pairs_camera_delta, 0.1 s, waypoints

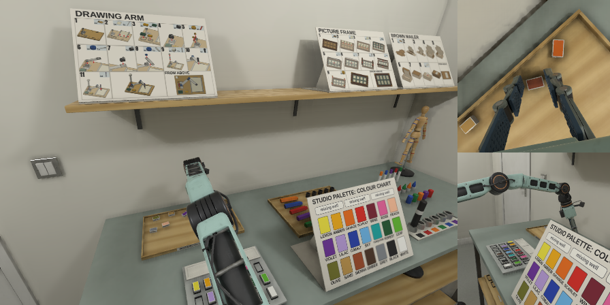R -128 259 994, 5 72 69, 99 5 -12, 39. Base. Camera 667, 0 -92 -39

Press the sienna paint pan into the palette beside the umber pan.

position x=-1 y=+7 z=+3 rotation rx=+0.1 ry=-0.1 rz=+0.0 | base forward=+1 left=+0 turn_left=+0.0
